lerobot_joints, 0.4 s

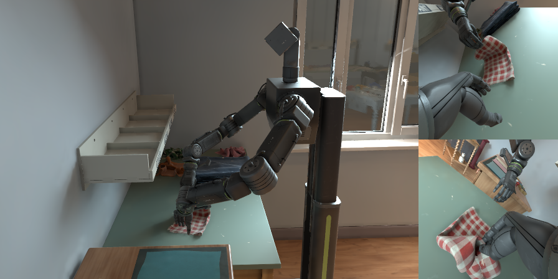R joints 44 27 -70 85 71 -51 -35, 474 -14 111, 0 0 -100, 18 98 0, 0, tips 12 25 104, 16 38 104, 3 37 105, -10 38 102, -23 40 92. L joints 46 52 -76 81 103 -43 -66, 480 224 93, 0 0 -100, -26 97 0, 50, tips 13 -8 105, 17 -71 105, 3 -71 105, -10 -71 102, -23 -72 92. Torso joints 844. Base. Camera 371 1495 867, 1 -95 -31, -100 0 -2
{"right_j1.pos": 43.9, "right_j2.pos": 27.2, "right_j3.pos": -69.8, "right_j4.pos": 84.7, "right_j5.pos": 71.1, "right_j6.pos": -50.6, "right_j7.pos": -35.3, "right_grip.pos": 0, "right_thumb_x.pos": 12.1, "right_thumb_y.pos": 25.1, "right_thumb_z.pos": 104.0, "right_index_x.pos": 16.1, "right_index_y.pos": 37.8, "right_index_z.pos": 103.8, "right_middle_x.pos": 3.1, "right_middle_y.pos": 37.4, "right_middle_z.pos": 105.0, "right_ring_x.pos": -10.3, "right_ring_y.pos": 38.5, "right_ring_z.pos": 102.5, "right_little_x.pos": -23.4, "right_little_y.pos": 39.5, "right_little_z.pos": 91.6, "left_j1.pos": 46.3, "left_j2.pos": 51.6, "left_j3.pos": -76.1, "left_j4.pos": 81.2, "left_j5.pos": 102.9, "left_j6.pos": -43.2, "left_j7.pos": -65.9, "left_grip.pos": 62, "left_thumb_x.pos": 12.5, "left_thumb_y.pos": -8.4, "left_thumb_z.pos": 104.8, "left_index_x.pos": 17.4, "left_index_y.pos": -70.8, "left_index_z.pos": 105.4, "left_middle_x.pos": 3.3, "left_middle_y.pos": -70.8, "left_middle_z.pos": 105.3, "left_ring_x.pos": -10.3, "left_ring_y.pos": -71.5, "left_ring_z.pos": 102.1, "left_little_x.pos": -23.4, "left_little_y.pos": -72.5, "left_little_z.pos": 92.2, "t1.pos": 843.9, "forward.pos": 0.0, "left.pos": 0.0, "turn_left.pos": 0.0}

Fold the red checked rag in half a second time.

{"right_j1.pos": 45.5, "right_j2.pos": 20.9, "right_j3.pos": -72.1, "right_j4.pos": 78.6, "right_j5.pos": 69.6, "right_j6.pos": -49.0, "right_j7.pos": -34.0, "right_grip.pos": 0, "right_thumb_x.pos": 13.4, "right_thumb_y.pos": 38.2, "right_thumb_z.pos": 100.1, "right_index_x.pos": 16.3, "right_index_y.pos": 31.1, "right_index_z.pos": 100.7, "right_middle_x.pos": 3.7, "right_middle_y.pos": 34.9, "right_middle_z.pos": 103.4, "right_ring_x.pos": -10.3, "right_ring_y.pos": 38.4, "right_ring_z.pos": 102.5, "right_little_x.pos": -23.3, "right_little_y.pos": 40.2, "right_little_z.pos": 91.6, "left_j1.pos": 46.3, "left_j2.pos": 51.6, "left_j3.pos": -76.1, "left_j4.pos": 81.2, "left_j5.pos": 102.9, "left_j6.pos": -43.2, "left_j7.pos": -65.9, "left_grip.pos": 62, "left_thumb_x.pos": 12.6, "left_thumb_y.pos": -8.6, "left_thumb_z.pos": 104.8, "left_index_x.pos": 17.4, "left_index_y.pos": -71.1, "left_index_z.pos": 105.9, "left_middle_x.pos": 3.3, "left_middle_y.pos": -70.8, "left_middle_z.pos": 104.5, "left_ring_x.pos": -10.3, "left_ring_y.pos": -71.3, "left_ring_z.pos": 102.1, "left_little_x.pos": -23.3, "left_little_y.pos": -72.3, "left_little_z.pos": 92.2, "t1.pos": 843.7, "forward.pos": 0.0, "left.pos": 0.0, "turn_left.pos": 0.0}
